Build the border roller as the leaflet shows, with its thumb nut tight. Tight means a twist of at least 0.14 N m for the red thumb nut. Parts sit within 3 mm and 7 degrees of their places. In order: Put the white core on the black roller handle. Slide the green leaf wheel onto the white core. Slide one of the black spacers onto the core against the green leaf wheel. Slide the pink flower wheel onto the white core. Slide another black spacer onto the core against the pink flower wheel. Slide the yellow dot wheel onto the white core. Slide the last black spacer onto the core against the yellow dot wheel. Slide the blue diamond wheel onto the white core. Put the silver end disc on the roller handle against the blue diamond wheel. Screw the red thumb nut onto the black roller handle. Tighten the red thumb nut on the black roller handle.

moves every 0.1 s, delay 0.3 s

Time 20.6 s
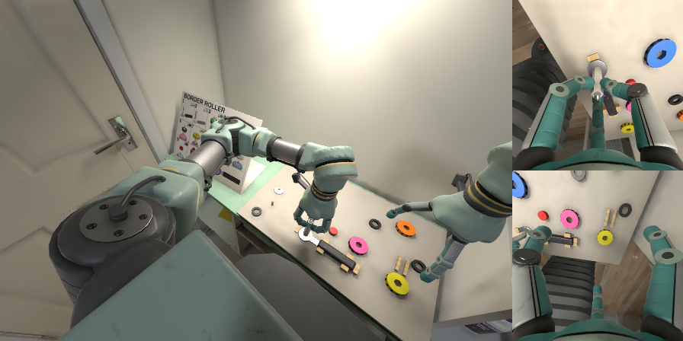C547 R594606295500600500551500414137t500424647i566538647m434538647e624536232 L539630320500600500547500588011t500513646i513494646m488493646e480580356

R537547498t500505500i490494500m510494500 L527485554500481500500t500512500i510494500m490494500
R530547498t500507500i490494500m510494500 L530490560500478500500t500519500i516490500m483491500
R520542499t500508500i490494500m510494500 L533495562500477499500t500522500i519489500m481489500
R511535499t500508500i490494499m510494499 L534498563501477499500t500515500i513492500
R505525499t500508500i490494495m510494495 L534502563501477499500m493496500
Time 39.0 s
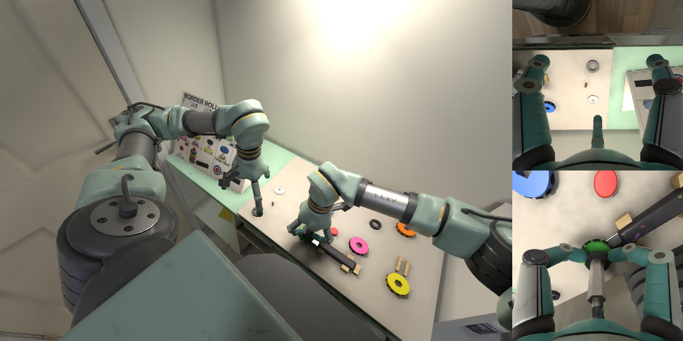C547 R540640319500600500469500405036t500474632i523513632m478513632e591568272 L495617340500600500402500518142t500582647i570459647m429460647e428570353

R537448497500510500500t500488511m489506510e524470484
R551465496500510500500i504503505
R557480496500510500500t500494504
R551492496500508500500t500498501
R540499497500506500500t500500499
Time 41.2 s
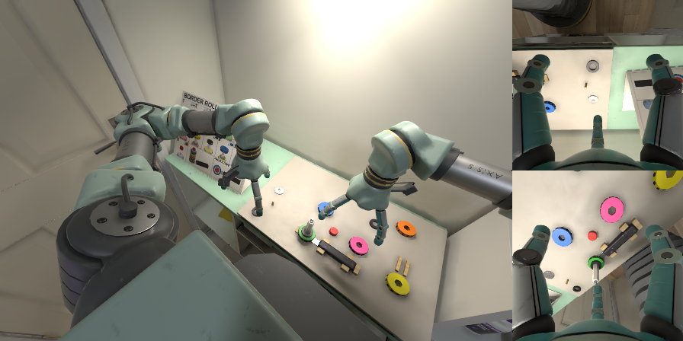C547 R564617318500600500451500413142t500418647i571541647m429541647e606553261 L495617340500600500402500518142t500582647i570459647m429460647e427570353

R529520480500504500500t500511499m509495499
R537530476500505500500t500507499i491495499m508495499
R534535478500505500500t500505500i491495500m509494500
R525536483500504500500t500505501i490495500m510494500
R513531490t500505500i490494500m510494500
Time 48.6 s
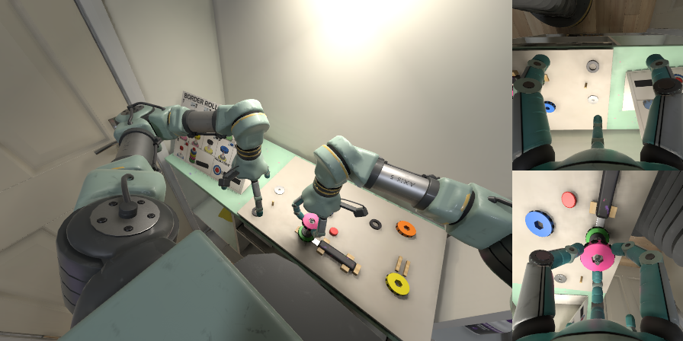C547 R539626319500600500414500448046t500469646i527515646m473515646e592565272 L495617340500600500402500518142t500582647i570459647m429460647e428570353

R500524499t500513495i484491494m517491493
R500517499
R500509498501500500500
hold
R500500498
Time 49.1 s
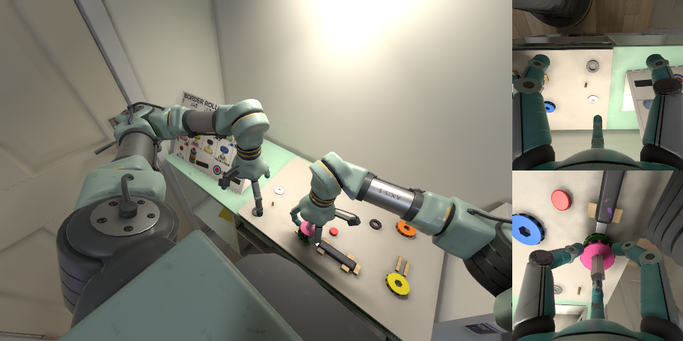C547 R539637319500600500414500448046t500469646i527515646m473515646e591571272 L495617340500600500402500518142t500582647i570459647m429460647e428570353

hold
hold
Rt500506498i492495497m509495497 L505512498500518500500t500491500i493504500m507504500
R500496499t500499500i499500500m501500500 L511525498500537500500t500488500i490506500m510505500
R500483498500502500500t500499500i501501500m499501500 L514536498500553500500t500489500i491505500m509505500
R501467498500503500500t500498500i502501500m498501500 L515540498500560500500t500492499i491505499m509505499
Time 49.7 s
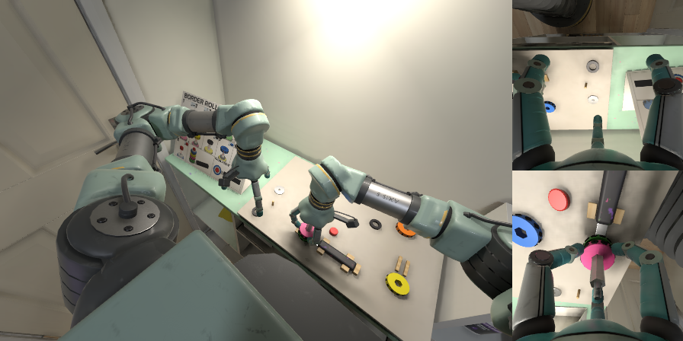C547 R539638320500600500414500448046t500469646i527516646m473515646e591573271 L495617340500600500402500519142t500582647i570460647m430460647e428570353

R502451497500505500500t500497500i503502500m497502500 L511541498500555500500t500494500i491505500m509505500
R506444495500507500500t500492500i507504500m493504500 L507538498500546500500t500495500i491505500m509505500
R518449487500509500500m493504500 L503530498501530500500t500494500i490506500m510506500
R531459478500511500500t500495500i505503500 L501520499t500493500i491505500m509506500
R545474469500511500500 Lt500492500i490506500m509506500
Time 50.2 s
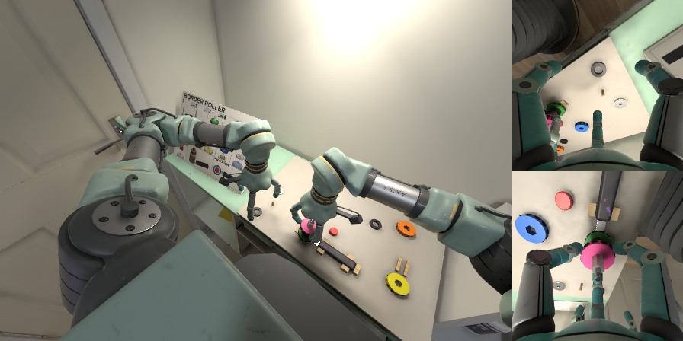C547 R540628319500600500412500452054t500465646i530517646m470517647e592565272 L500632340500600500437500578111t500565647i554469647m446469647e432575353

R552487464500512501500t500499500 L501504498t500492500i490506498m510506498
R556499462499512500500e545506456 Lt500492500i490506494m510506494
R557506462499512500500 Lt500492500i490506490m511506490
R556511462499512500500 Lt500492500i490506488m510505488
R556514462500513500500 L499498499t500488494i496502494m504502494
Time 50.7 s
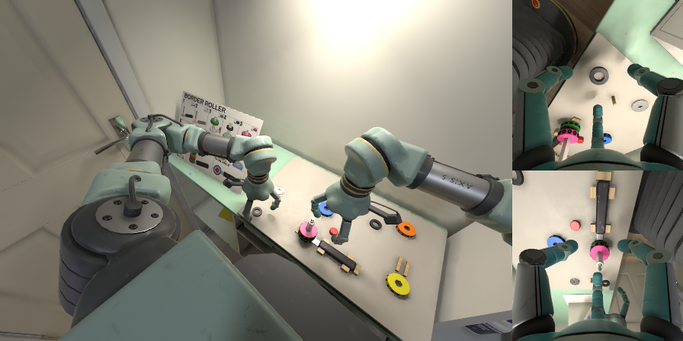C547 R552616311500600501407500464067t500459646i536521646m464521647e604558263 L501639340500600500454500589084t500555647i541476646m459477647e432577353

R555517463500512500500 Lt500488491i497501496m503501496
R555519463500512500500 Lt500489488m501501498
R553522464500511500500 Lt500492495i497502498m503502498
R549525466500511500500 Lt500497502i495503497m506503497
R538528473500508500500 Lt500502502i501500500m500499500
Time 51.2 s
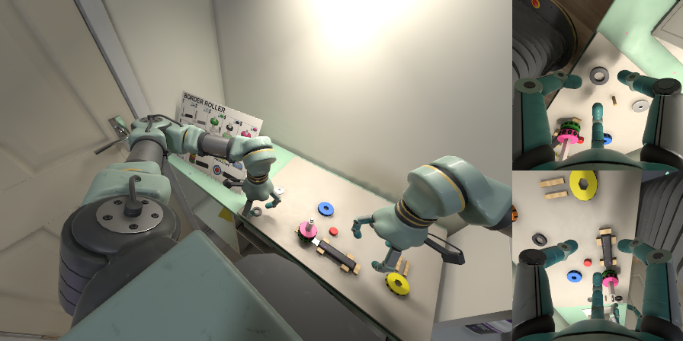C547 R577621296500600501402500482067t500459646i536521646m464521647e623564238 L500639340500600501454500589052t500537640i528484634m472484634e432577353

R526528481500506499500 Lt500500496m498499501
R514523489 Lt500499495i503499501m497499501
R506516495 Lt500499496
hold
R500503499500500500500
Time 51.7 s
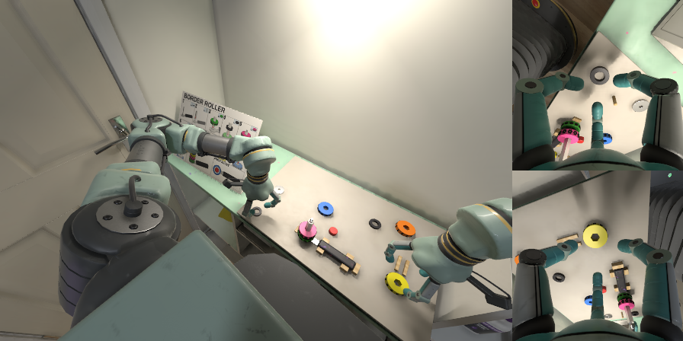C547 R593632285500600501400500494067t500459646i536521646m464521647e628570223 L500639340500600501454499589047t500533635i527484633m473484633e431577353

hold
hold
hold
R499508500500504500500 L499508501499508500500
R498516501500507500500 L498517502499514500500
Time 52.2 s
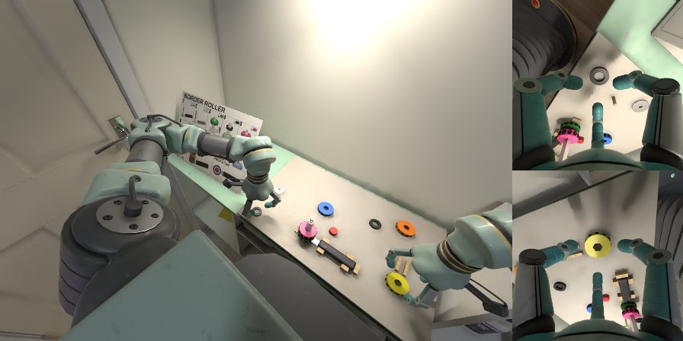C547 R594635284500600500400500495067t500459646i536521646m464521647e628571223 L500639340500600501454499589047t500532633i528485633m473484633e431577353

R498523501500507500500 L497525502500514500500
R499524501 L498526501
R500520500500502500500 L499522500
R500515499 L500516499
R500509498 L500509499
hold
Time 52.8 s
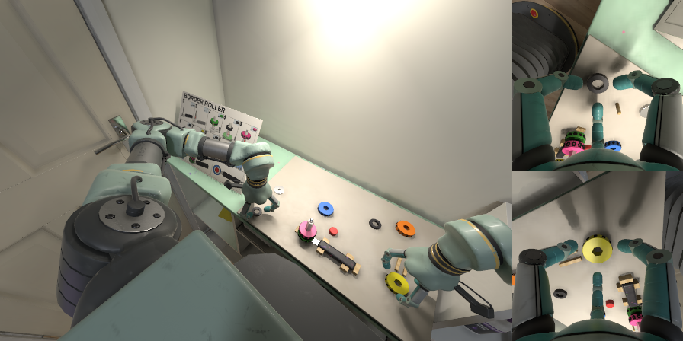C547 R594642285500600500400500501067t500459646i536521646m464521647e627577223 L500647341500600500466500594047t500532633i528484633m473484633e431580352

L499501499500500500500
R500499499 Lt500500501
Li500499501
Lm500499501
Lt500500501
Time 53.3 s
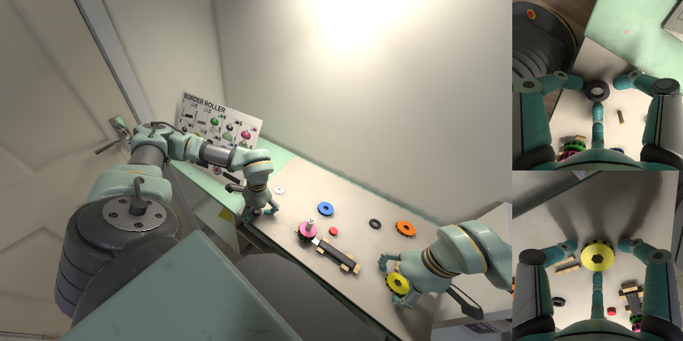C547 R594646285500600500400500502067t500459646i536521646m464521647e626579223 L500650342500600500467500594047t500532632i528485632m473485632e431581352

hold
R499499500
hold
Lm499499501
hold
Li499500501
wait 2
Rt500504500i496498500m504498500 Lt500496500i496502500m504502500
hold
Rt500504500i496498500m504498500 Li496503500m504503500
Rt500504500i496498500m504497500 Lt500494500i496502500m504503500
Rt500504500i496498500m504497500 Li496502500m504502500
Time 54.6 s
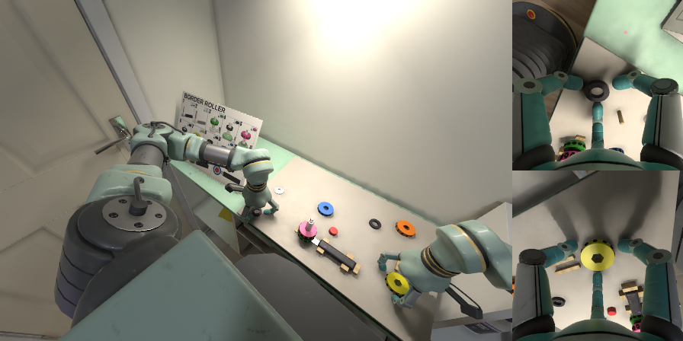C547 R594646285500600500400500502066t500460646i536521646m464520647e626579223 L500650342500600500467500594046t500531633i527485632m473484633e431581352

Rt500504500i496498500m504497500 Li496502500m504502500
Rt500504500i496497500m504498500 Lt500502500i500501500m501500500
Rt500504500i496497500m504498500 Lt500500499i497502499m503502499
Rt500499500i501500500m502500500 Lt500497498i495503497m506503497
Rt500502500i496497499m504498499 Lt500496498i493503497m507503497
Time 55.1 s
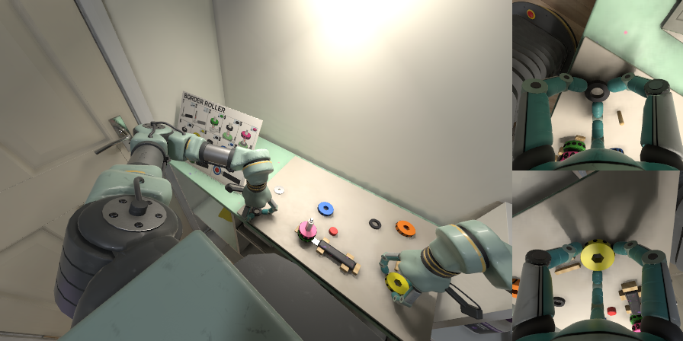C547 R594646285500600500400500502052t500466646i529517646m471516647e626579223 L500650342500600500467500594033t500524632i521487632m478488632e431581352

Rt500506498i491495497m508495497 Li494503497m506503497
Rt500509498i488493496m511493496
Rt500509497
hold
hold
hold
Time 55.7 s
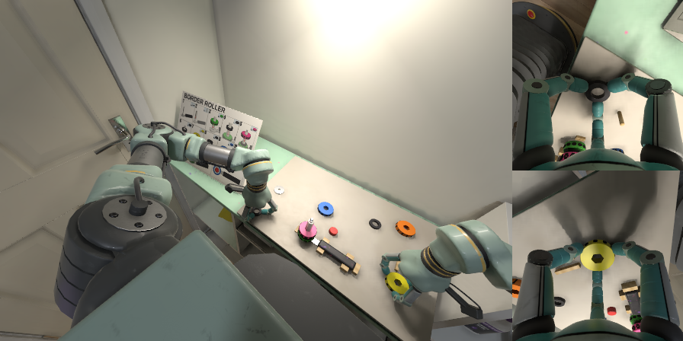C547 R594646285500600500400500502047t500468646i527516646m473515646e626579223 L500650341500600500467500594031t500524631i521488631m480489631e431581352

L500495499
L501489498
L507476495
L514464490
L528455483
L539451477
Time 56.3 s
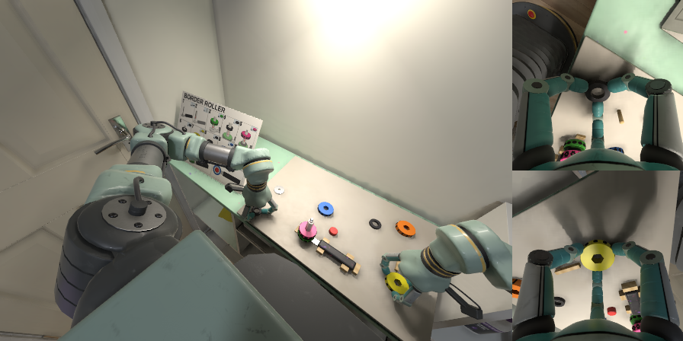C547 R594646285500600500400500502047t500468646i527516646m473515646e626579223 L500649341500600500466500594031t500524631i521488631m480489631e431581352

L548452472
L552454470
L555458468
L556462467
L554469467
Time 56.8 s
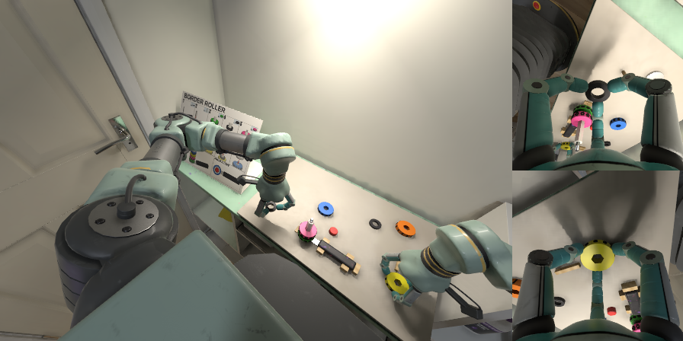C547 R594646285500600500400500502047t500468646i527516646m473515646e626579223 L515630333500600500466500594031t500524631i521488631m480489631e450577358

L550478470
L537490478
L524501486
L510508493
L503511497
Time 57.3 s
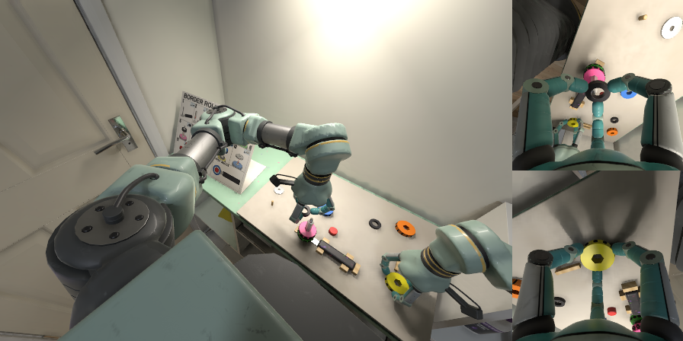C547 R593646285500600500400500502047t500468646i527516646m473515646e626579223 L535619322500600500467500594031t500524631i521488631m480489631e474574359

hold
hold
hold
hold
hold
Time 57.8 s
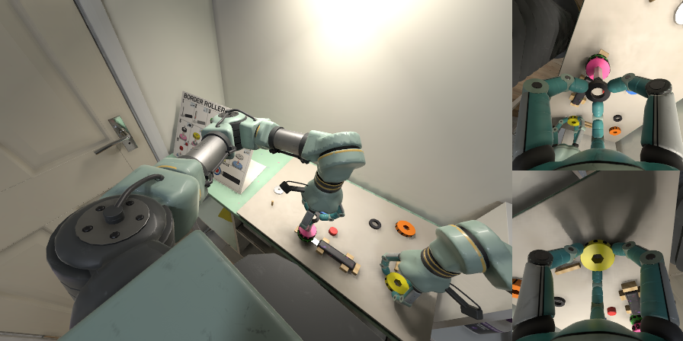C547 R593646285500600500400500502047t500468646i527516646m473515646e626579223 L539622320500600500466500594031t500524631i521488631m480489631e482576357

L499499499
Li495504497m505504497
L498500499
hold
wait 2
L499506500
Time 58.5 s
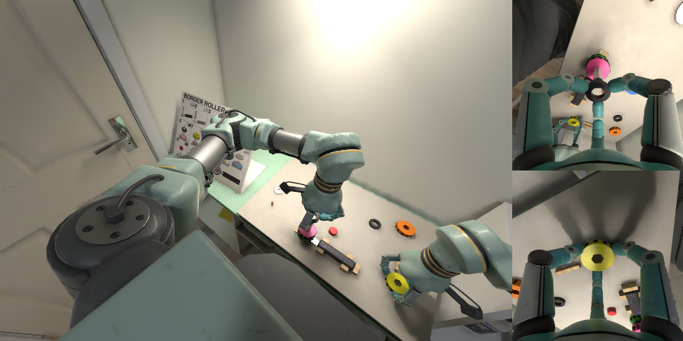C547 R593646285500600500400500502047t500468646i527516646m473515646e626579223 L539622320500600500466500594031t500524632i521489631m479489631e481576357

Ri490492497 L499513500500501500500
L499516499500508500500
L499514499500517500500
L499509499500529500500
L499506499500539500500
L499505499500545500500
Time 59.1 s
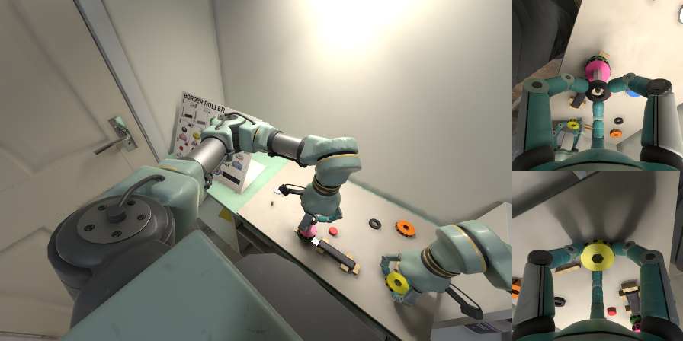C547 R593646285500600500400500502047t500468646i528516647m473515646e626579223 L539626320500600500471500596031t500524632i521489631m479489631e480578357

L499505499500546500500
L499503499500534499500
L499501499
hold
L499499499500502500500
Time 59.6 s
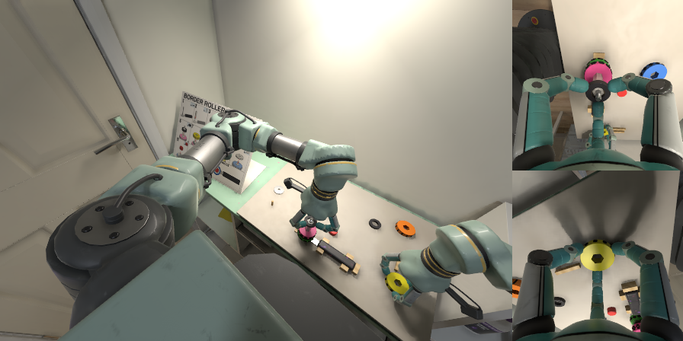C547 R593646285500600500400500502047t500468646i528516647m473515646e626579223 L538629320500600500524500597031t500524632i521489631m479489631e480575358

hold
hold
L499508499
L499517499
L499521499
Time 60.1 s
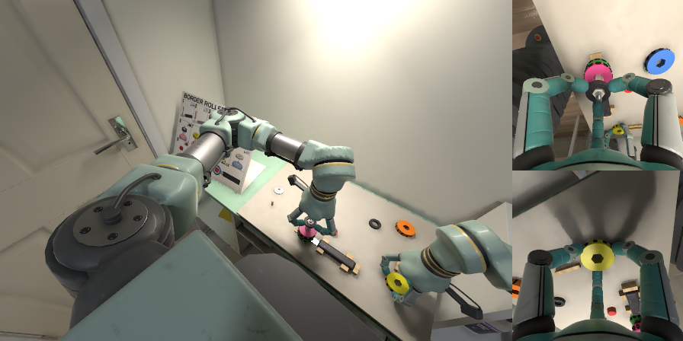C547 R593646285500600500400500502047t500468646i528516647m473515646e626579223 L538630320500600500535500594031t500524632i521489631m479489631e480574358

L499520499
L499514499
L499510499
L500505499
hold
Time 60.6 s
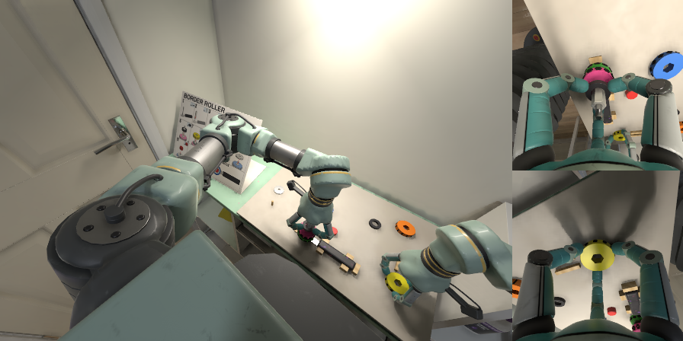C547 R593646285500600500400500502047t500468646i528516647m473515646e626579223 L538636320500600500535500594031t500524632i521489631m479489631e479578357

hold
hold
Rt500510497i487492495m511493496 L499498499t500497499i496502499m504503499
R499496500t500512496i484491493m514491494 L499495499t500499500i499501500m501501500
R493484503i484490493m515491494 L499481499500497500500t500501500i501500500m499500500
R486470508t500513496 L499465500500493500500t500502500i502499500m498499500
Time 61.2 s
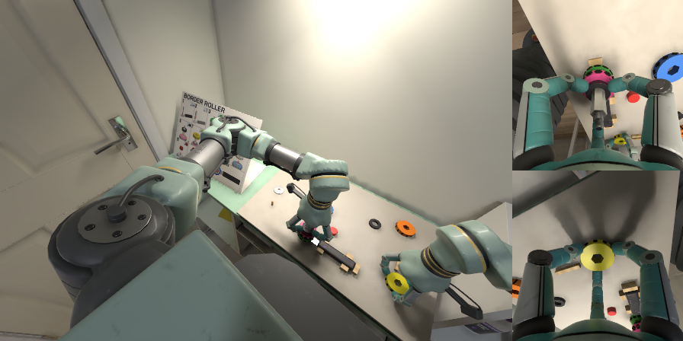C547 R593646285500600500400500502047t500468646i528516647m473515646e626579223 L538639320500600500535500594031t500525632i521489631m479489631e479580357

R473460516500499500500 L495453506500488500500t500503499i503498499m497498499
R462458522 L490451514500483500500t500504499i504498499m497498499
R454460528500498500500 L481458528500479500500t500506502i505496502m495496502
R449463531 L474468540500476500500
R446466533 L468479547500475500500i503497502m497497502
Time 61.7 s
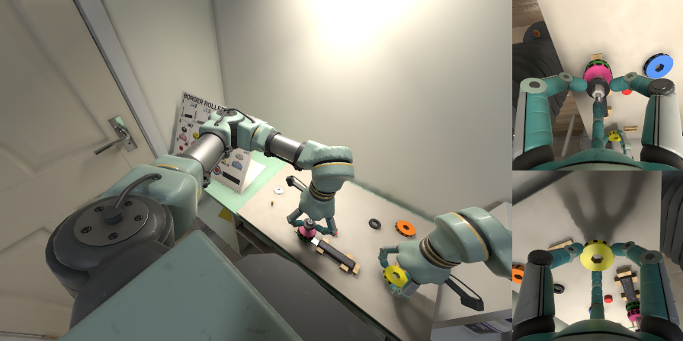C547 R588637289500600500400500502046t500468646i527516646m473514646e625575227 L538628321500600500527500596037t500527632i523488631m477488631e479575358

R445468534500499500500 L466486551500475500500
R444470535500498500500 L466491551500475500500
R443473535 L466495552500475501500
R443475535500498500500 L465497552500476501500
R443478534 L465499551500477501500
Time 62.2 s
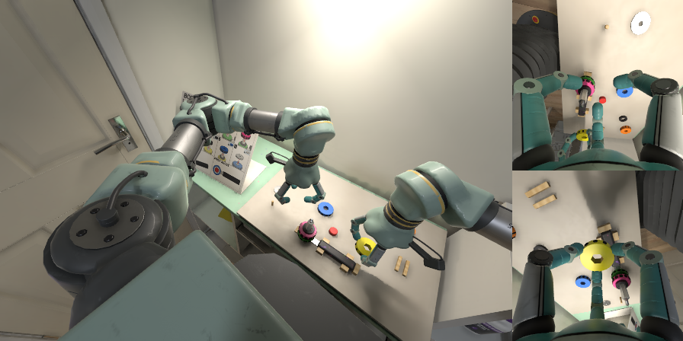C547 R568623302500600500400500500046t500468646i527516646m473514646e617567247 L527618337501600500494500600049t500533634i528484633m472484634e464567361

R447483532 L470500544501481500500
R454489527501499501500 L477500533501486500500
R467497519 L486499519501492500500
R481504510
R491509504i486490494m516492494
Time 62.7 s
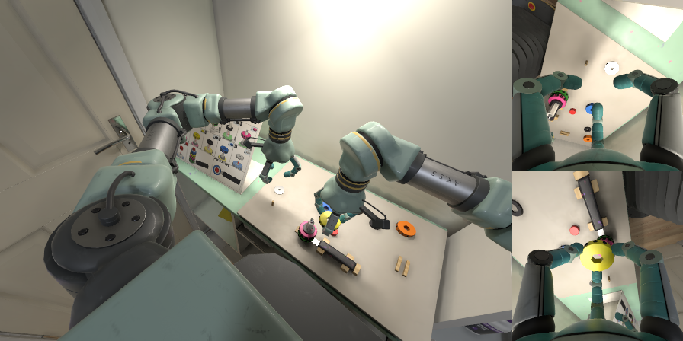C547 R546615316500600499400500498046t500468646i527516646m473514646e599561267 L514617358500600499463501593049t500533634i528484633m472484634e446565359

R497510500
R499507499
hold
R499501499
hold
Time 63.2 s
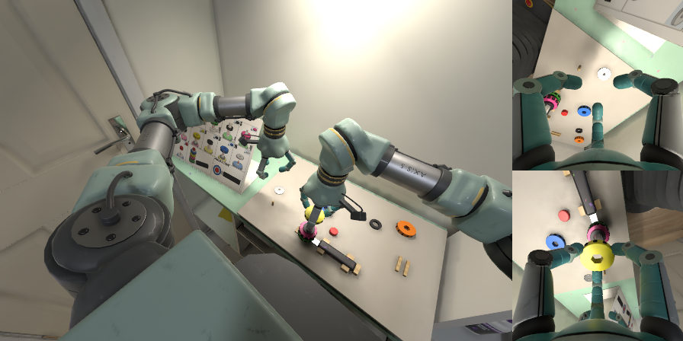C547 R539617320499600500400499497046t500468646i527515646m473515646e591562272 L512617361500600500459500591049t500533634i528484633m472484634e442565358

hold
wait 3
R501499497 L501498498
hold
hold
hold
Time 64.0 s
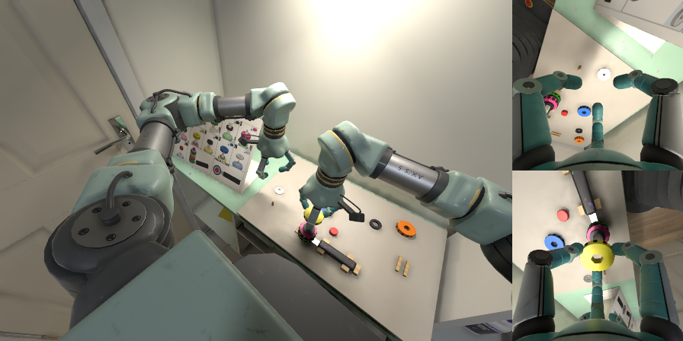C547 R539618320499600500400499497046t500468646i527515646m473515646e591563272 L512617361500600500459500591049t500533634i528484633m472484634e442565358

hold
R499506498500498499500
R499514497499497499500
R499517497
R500515497
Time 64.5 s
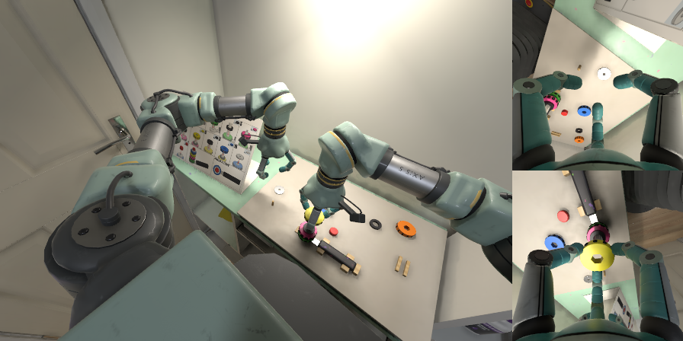C547 R539618320499600500400499497046t500468646i527515646m473515646e592563272 L512617361500600500459500591049t500533634i528484633m472484634e442565358

R500512498
R500510498
R500507498
hold
hold
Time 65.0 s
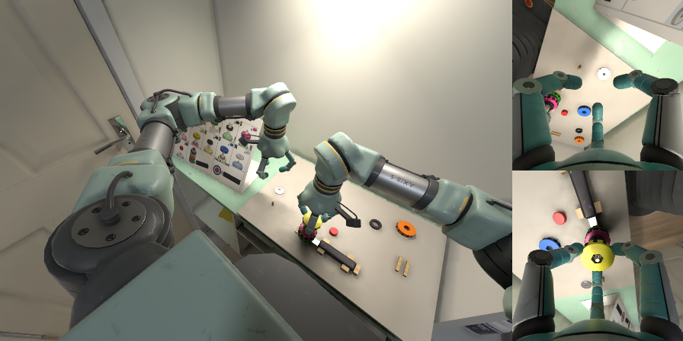C547 R539624319500600499400500494046t500468646i527515646m473515646e591566272 L512617361500600500459500591049t500533634i528484633m472484634e442565358

Rm515491494
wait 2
R500509498
R500519499
R500522499
R500518499
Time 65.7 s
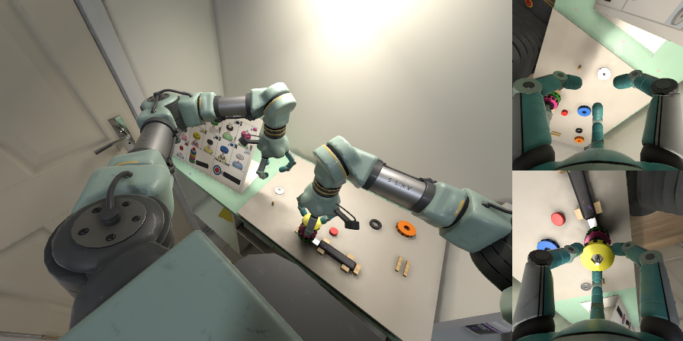C547 R539626319500600499400500494046t500468646i527515646m473514646e591568272 L512617361500600500459500591049t500533634i528484633m472484634e442565358

hold
R500504498
hold
hold
Rt500510497i489491496m512493496
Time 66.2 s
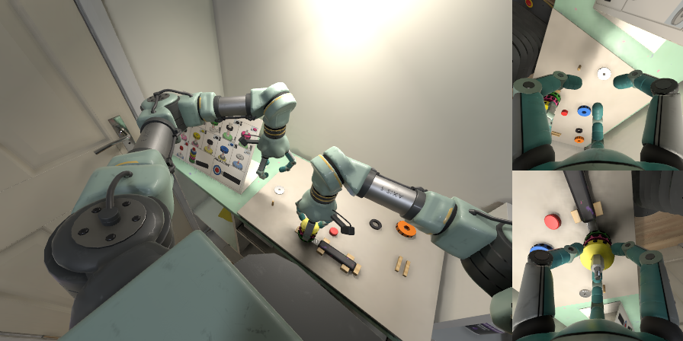C547 R539633319500600499400500494046t500468646i527515646m473514646e590572271 L512617361500600500459500591049t500533634i528484633m472484634e442565358

Rt500496503i502499503m498501503
Rt500474505i522512505m478513505
Rt500462503i536522503m461524502
Rt500461498i535522498m465522498
Rt500475495i523514495m477514495
Rt500487497i512507496m489507496
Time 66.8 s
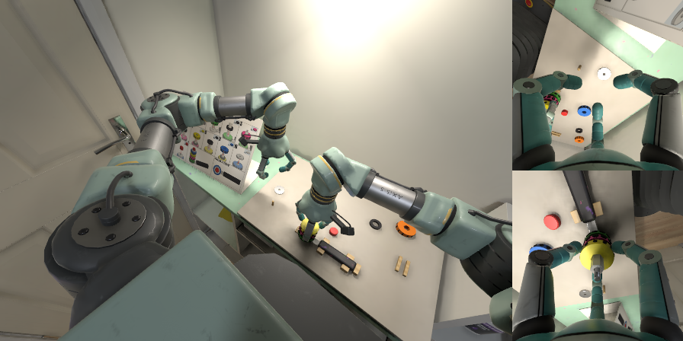C547 R539633319500600499400500494060t500460650i533517649m468517650e590573272 L512617361500600500459500591049t500533634i528484633m472484634e442565358

Rm494503498
Rt500499500
Rt500499500
R500492499t500511500i493496500m507496500
R501479499501499500500t500512500i490494500m510494500
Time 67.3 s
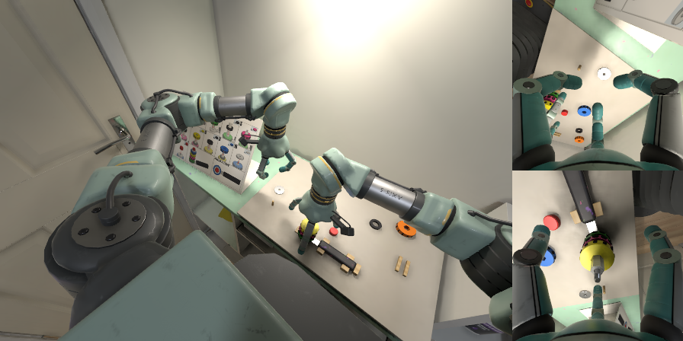C547 R539633319500600499400500494142t500418647i570541647m429541647e590573271 L512617361500600500459500591049t500533634i528484633m472484634e442565358

R512472500501498500500t500510499i491495499m510495499e507484499
R530473503500497500500t500507499i492495499m509495499e517482492
R549482505500495500500t500505500i491495500m510494500e524485486
R563491508500494500500t500505500i490494500m511494500e528489481
R570498509500493500500t500506500i490494500m511494500 L501498499
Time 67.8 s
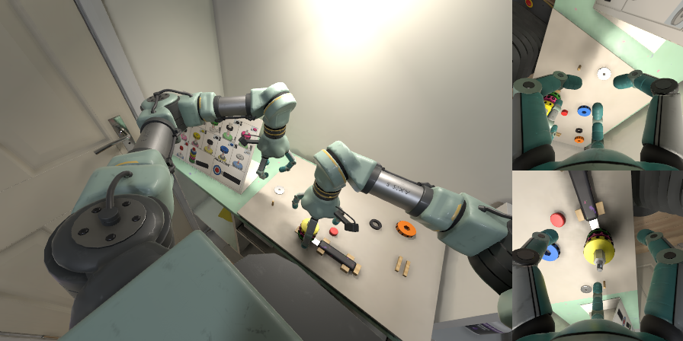C547 R542627320500600500400500493120t500432647i559534647m442534646e593568271 L512617361500600500459500591049t500533634i528484633m472484634e442565358

R572503509500493500500t500507500i490494500m510494500
R572507508500493500500t500508500i490494500m510494500
R572509508500493500500t500508500i490494498m510494497
R571512508501493500500t500508500i496498500m504497500
R570515508501493499500t500509500i496498498m503498498
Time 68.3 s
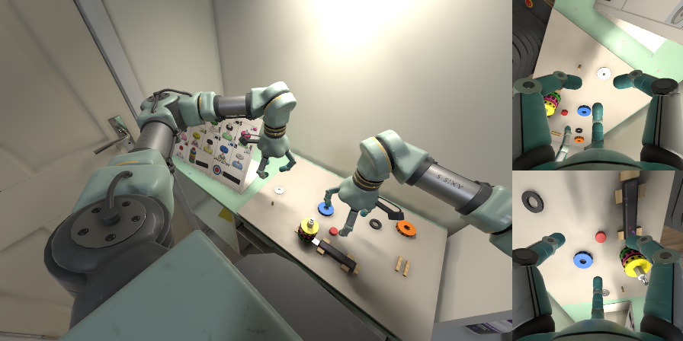C547 R569626324500600499401500484089t500442647i544525647m458525647e604564263 L512617361500600500459500591049t500533634i528484633m472484634e442564358

R561520506501494499500t500508500i497498498
R546524504t500500499i496498499m503498499
R529524502500497500500t500504499i492495497m508496497
R515520500t500504498i499500500m501500500
R506513500t500507499i496498499m504498499
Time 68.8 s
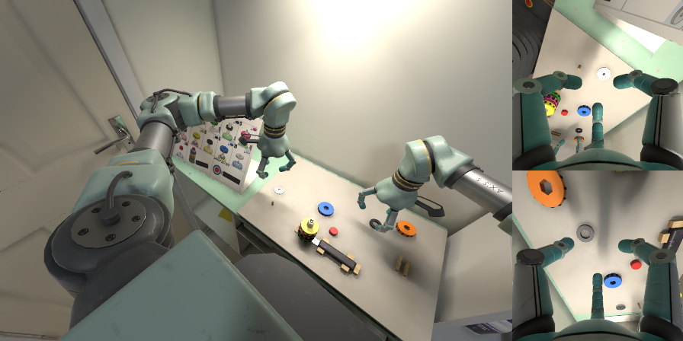C547 R595633328500600500403500475070t500453647i536521644m464521644e608566258 L512617361500600500459500591049t500533634i528484633m472484634e442564358

R502506499t500503497i504502500m496502500
Rt500501498m497502500
R500500498
hold
hold
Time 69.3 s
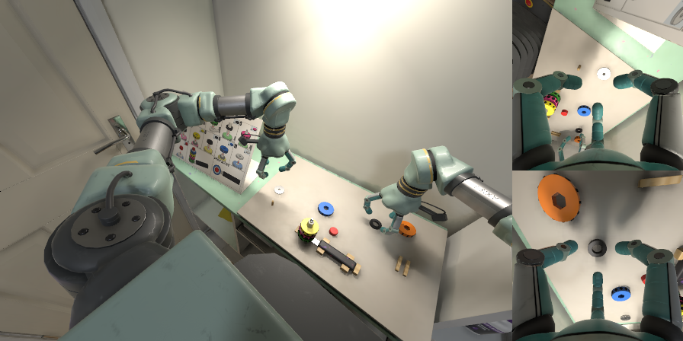C547 R599639328500600499404500473063t500459644i533519643m467519643e607569259 L512617361500600500459500591049t500533634i528484633m472484634e442564358

R499508499t500503497i496498495m503498495
R499517500t500505494i495498494m504497494
R498524500t500505494i496498494m504497494
R499525499t500504495i496498494m504498494
R499521498i497498495m504498495
R500516498m502499497
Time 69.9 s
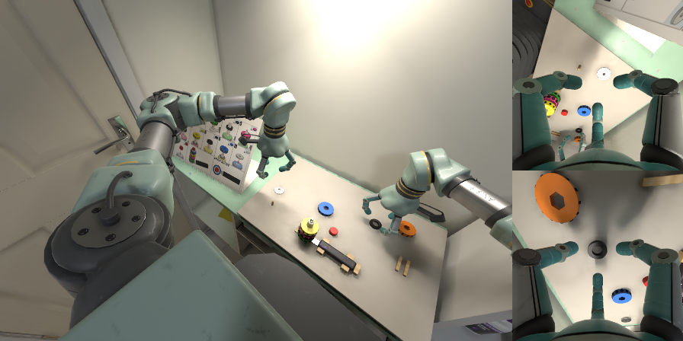C547 R599641329500600500404500473059t500462640i532519639m468519639e606571259 L512617361500600500459500591049t500533634i528484633m472484634e442564358

Rt500502498i499499499
Rt500503498
R499503498500500500500t500501502i496498498m504498498
Rt500504501i493496496m507496496
R499501498t500503500i494497497m506496497
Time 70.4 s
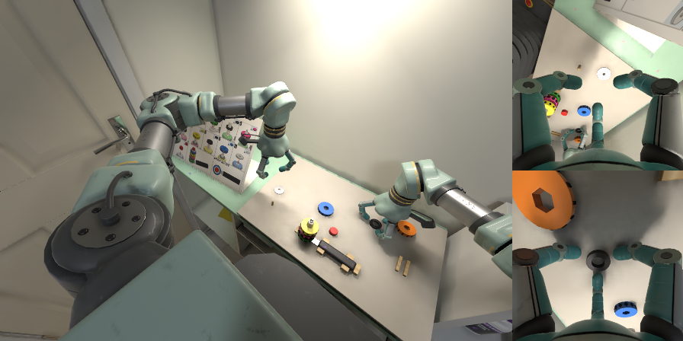C547 R599649329500600500404500473049t500466634i528516633m472516633e604576260 L512617361500600500459500591049t500533634i528484633m472484634e442564358

Rt500499500i503502502m497502502
Rt500502499i499499503m501499503
Rt500506500i502501502m502499502
hold
Rt500505500m504498500
